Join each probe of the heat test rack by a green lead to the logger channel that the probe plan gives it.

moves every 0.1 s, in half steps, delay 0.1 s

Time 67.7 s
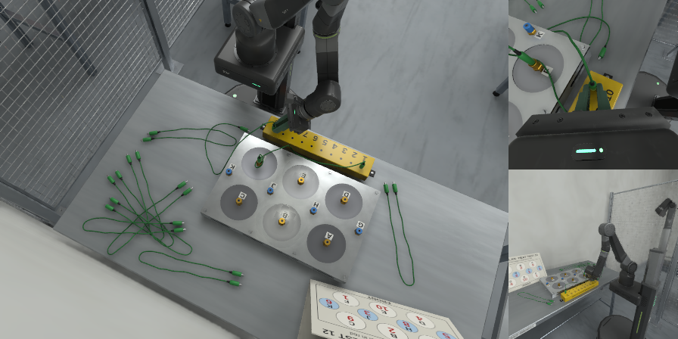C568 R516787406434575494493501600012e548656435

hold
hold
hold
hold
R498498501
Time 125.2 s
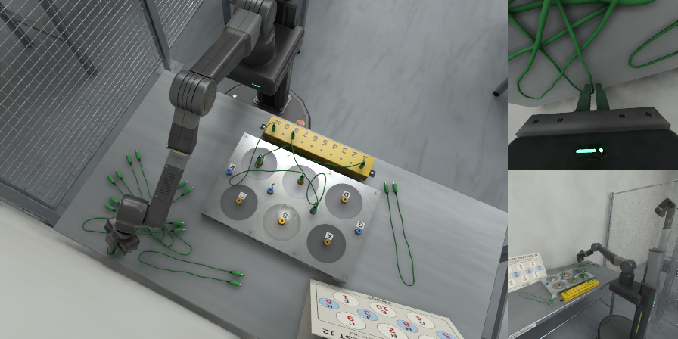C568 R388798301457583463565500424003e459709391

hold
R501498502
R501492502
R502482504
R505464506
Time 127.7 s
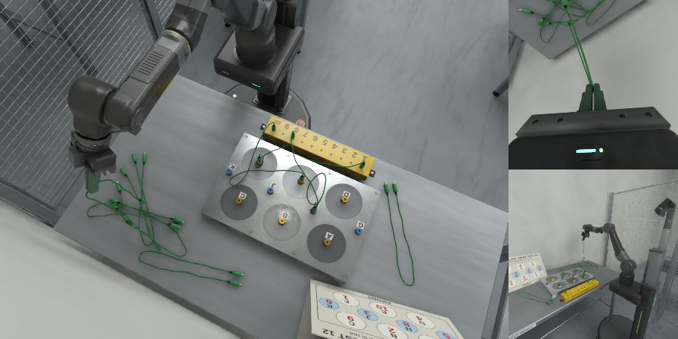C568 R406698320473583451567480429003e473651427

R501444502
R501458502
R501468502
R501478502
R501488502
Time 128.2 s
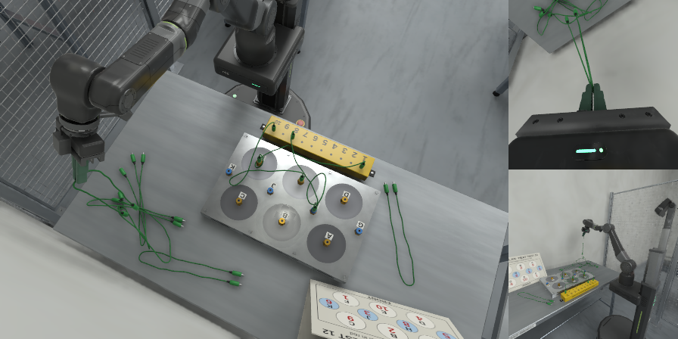C568 R406684320473583451568480429002e472653425

R501494502
hold
hold
hold
hold
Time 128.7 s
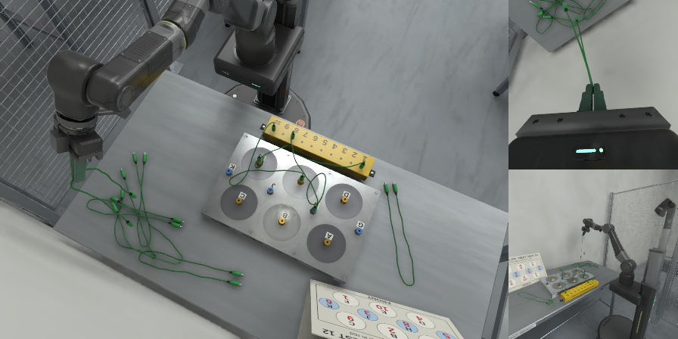C568 R406683320473583451567480429002e472653425

hold
hold
hold
hold
hold
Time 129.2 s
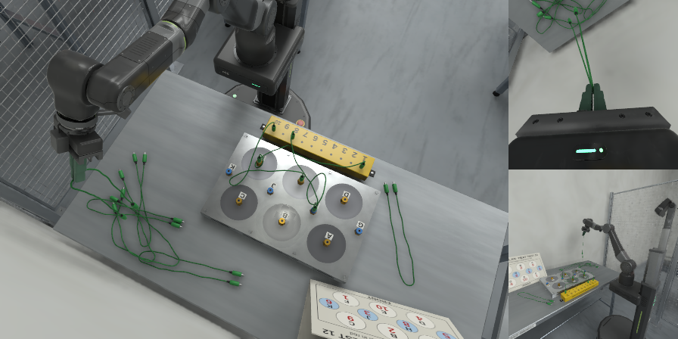C568 R406683320473583451567480429002e472653425

hold
hold
hold
hold
hold
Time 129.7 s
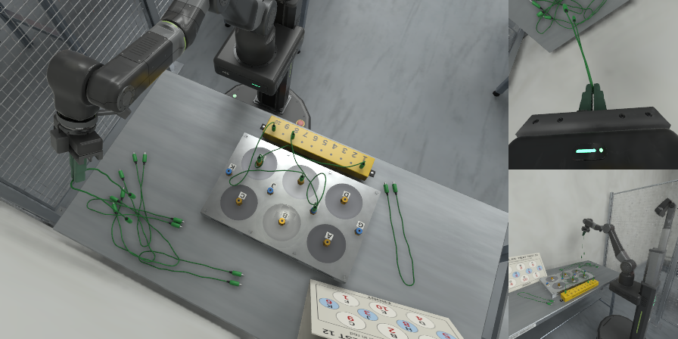C568 R406683320473583451567480429002e472653425

hold
hold
hold
hold
hold
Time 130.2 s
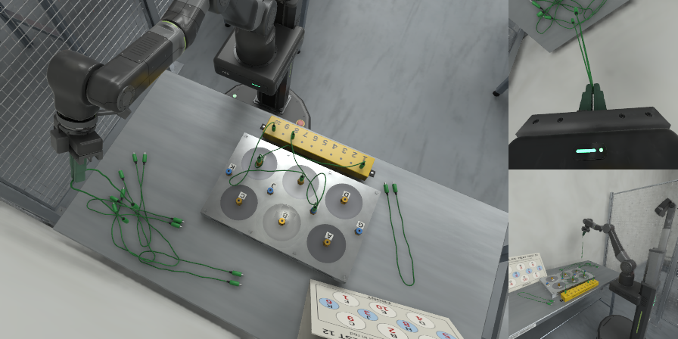C568 R406683320473583451567480429002e472653425

hold
hold
hold
hold
hold
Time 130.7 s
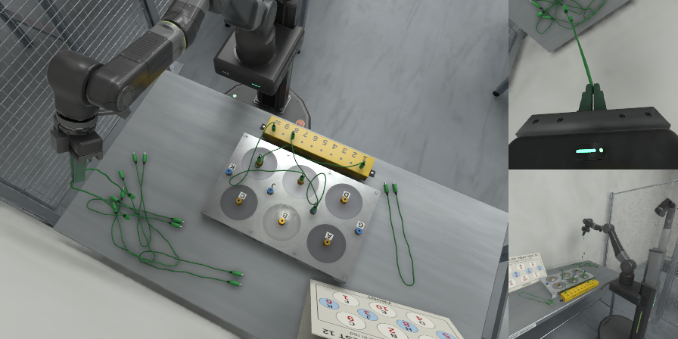C568 R406683320473583451567480429002e472653425

hold
hold
hold
hold
hold
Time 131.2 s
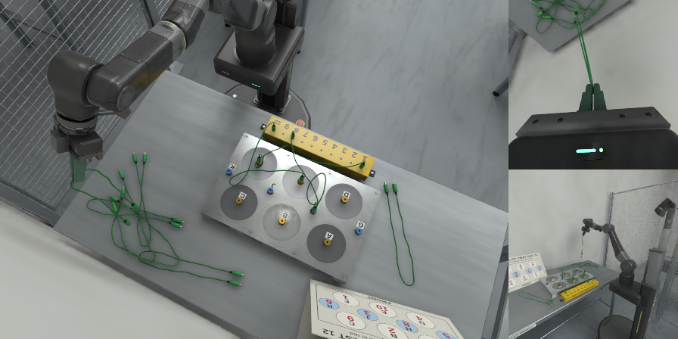C568 R406683320473583451567480429002e472653425

hold
hold
hold
hold
hold
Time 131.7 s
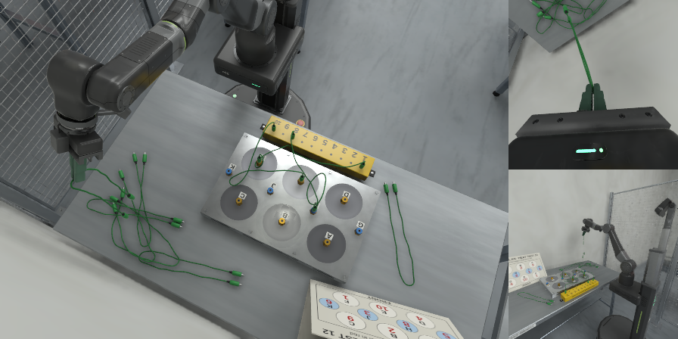C568 R406683320473583451567480429002e472653425

hold
hold
hold
hold
hold
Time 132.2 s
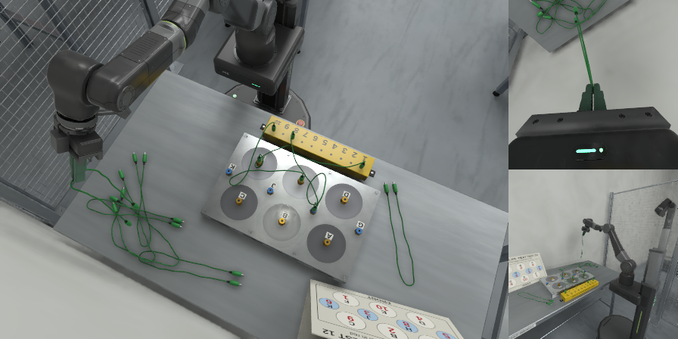C568 R406683320473583451567480429002e472653425

hold
hold
hold
hold
hold
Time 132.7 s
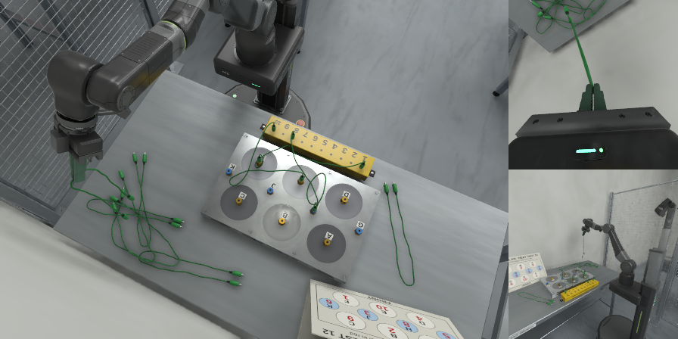C568 R406683320473583451567480429002e472653425

hold
hold
hold
hold
hold
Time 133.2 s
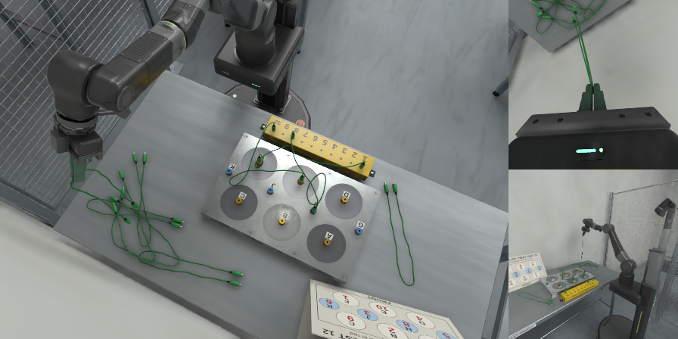C568 R406683320473583451567480429002e472653425

hold
hold
hold
hold
hold
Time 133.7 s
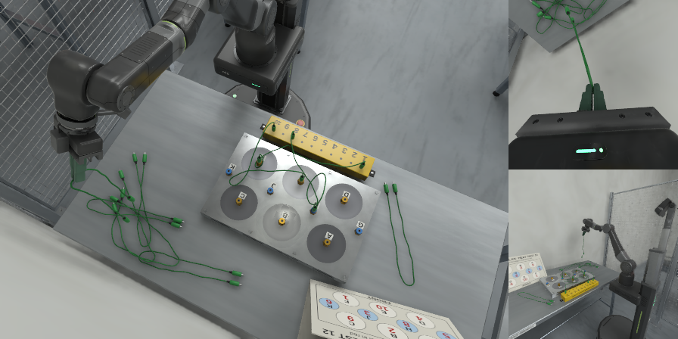C568 R406683320473583451567480429002e472653425

hold
hold
hold
hold
hold
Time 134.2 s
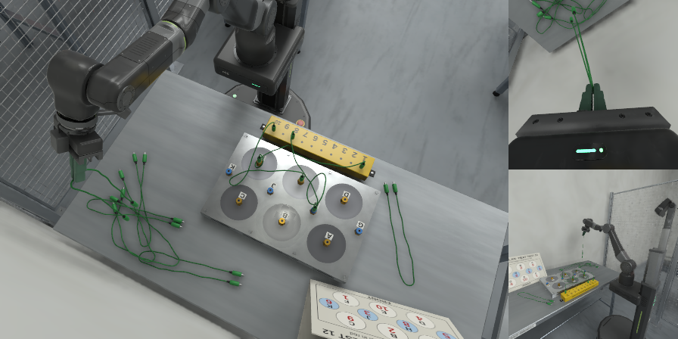C568 R406683320473583451567480429002e472653425

hold
hold
hold
hold
hold
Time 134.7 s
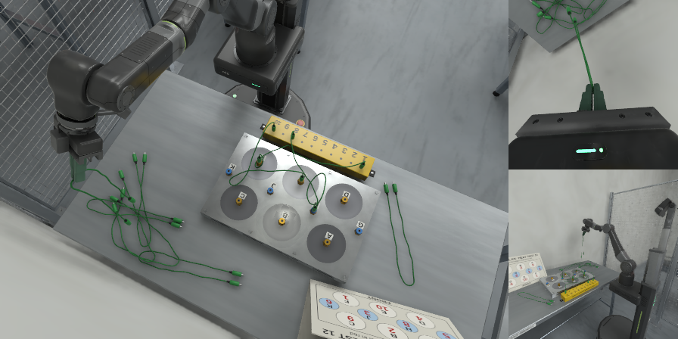C568 R406683320473583451567480429002e472653425

hold
hold
hold
hold
hold
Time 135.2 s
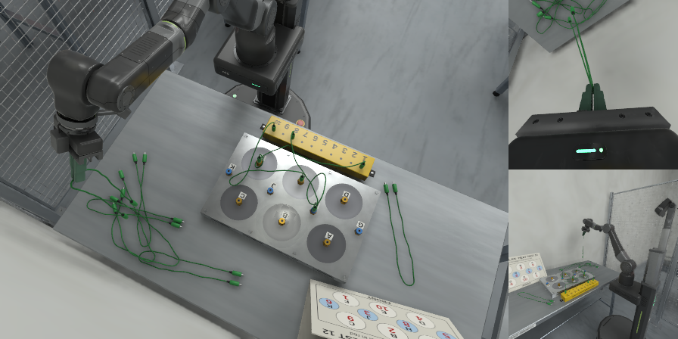C568 R406683320473583451567480429002e472653425

hold
hold
hold
hold
hold
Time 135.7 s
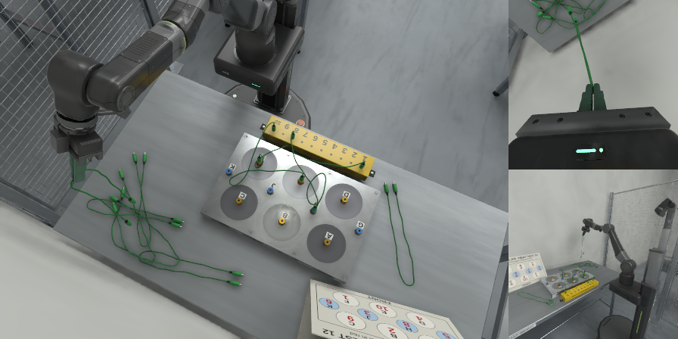C568 R406683320473583451567480429002e472653425

hold
hold
hold
hold
hold
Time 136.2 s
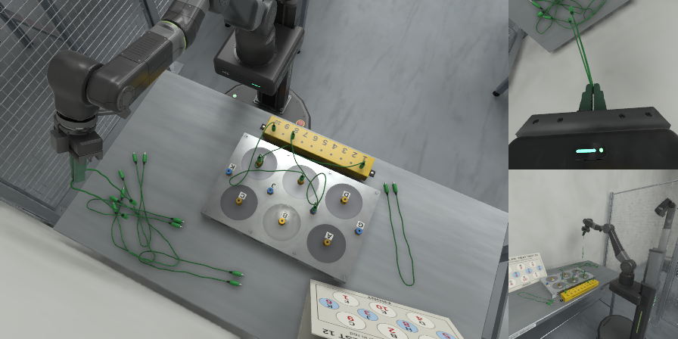C568 R406683320473583451567480429002e472653425

hold
hold
hold
hold
hold
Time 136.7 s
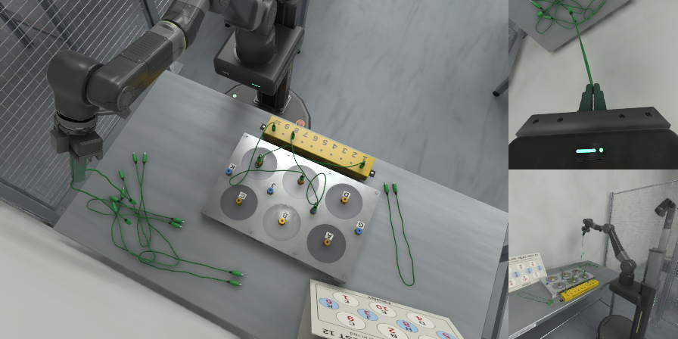C568 R406683320473583451567480429002e472653425

hold
hold
hold
R508500512
R513502525499502498500
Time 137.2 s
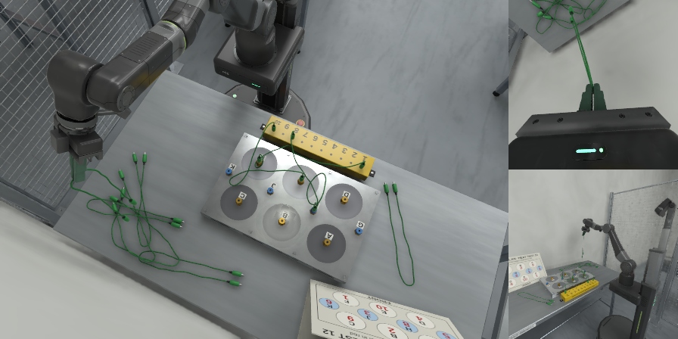C568 R406683320473583451567480429002e472653425

R524502544500506496500
R533508560501510493500
R544510574501518487500
R551512585500526480500
R549514585501532478500
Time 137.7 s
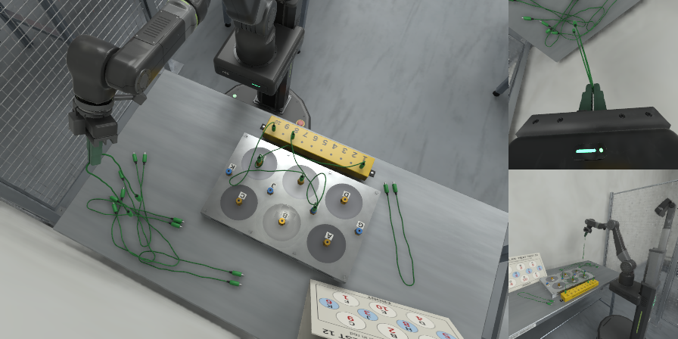C568 R413685333474584453560476423002e479643439

R544514579503534477500
R542514575505536476500
R543512577505538476500
R543512577503538477500
R543512577504538479500
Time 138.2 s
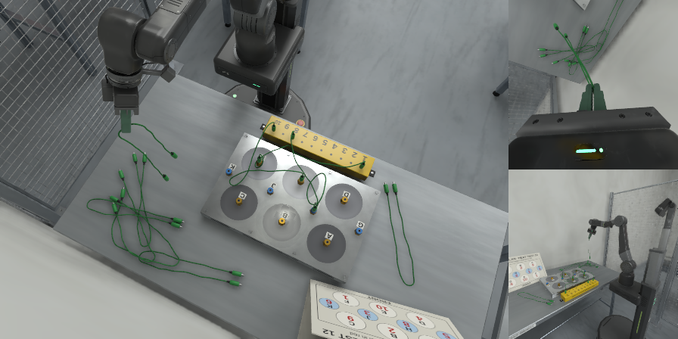C568 R426689355479590462525467409002e487634456

R542514575504538479500
R542514575506538480500
R543514577507538482500
R543514577505538482500
R541514578505540482500
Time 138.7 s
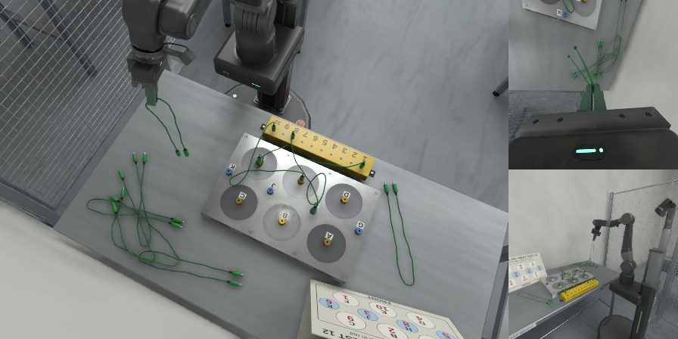C568 R438693375484595472484470406002e493630472

R541514576508540483500
R541516576509540485500
R541518576507540486500
R539518577507540486500
R537518578510540487500
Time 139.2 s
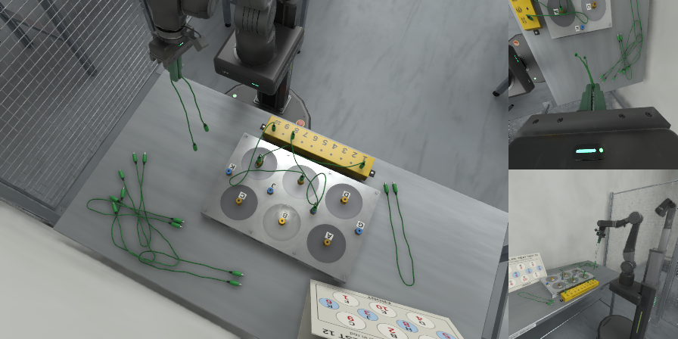C568 R450698396490598482445480419002e499629488

R536522576510540489500
R533526573510540489500
R517536567510542489500
R493548553511540491500
R458552519510536493500
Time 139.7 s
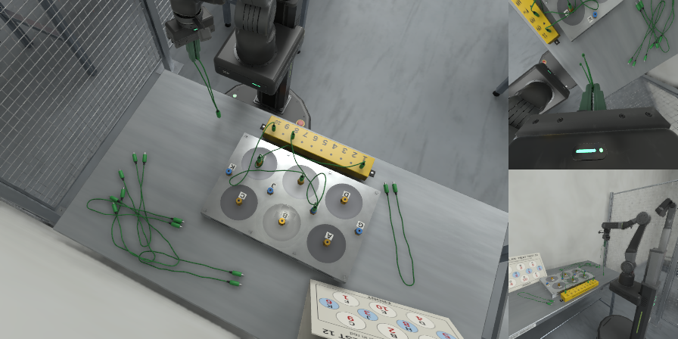C568 R458706417496600493416493446002e503629501

R428550486508530494500
R414546468505520498500
R408542466502510499500
R409542468
R412544469
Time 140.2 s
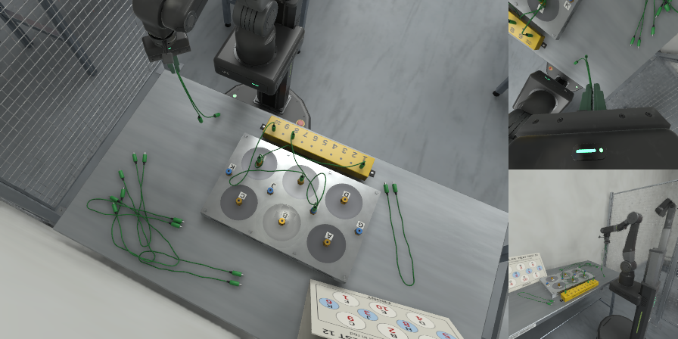C568 R437720414501600500405501468002e492629477

R414548468
R414552468
R416556469
R422560472
R424564473
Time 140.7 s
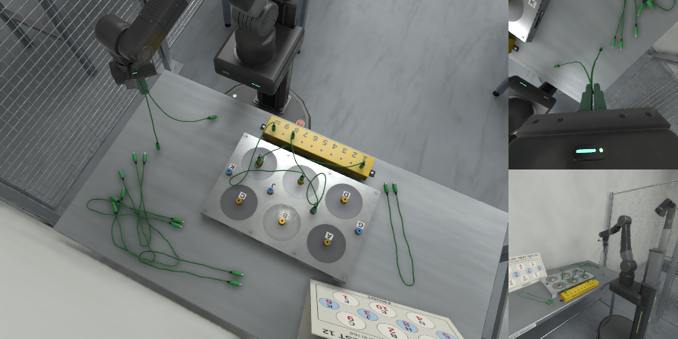C568 R416733407501600500405501468002e478634461

R429568473
R434574475
R437578478
R443582480
R450586481
